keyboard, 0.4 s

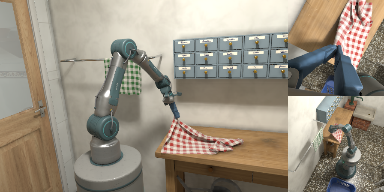R 187 493 1331, 35 94 -5, -14 0 -99, 2. Camera 1509, -2 25 97, 100 7 0

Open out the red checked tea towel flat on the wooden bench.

> d15 f54 w65 k9 q25 x2
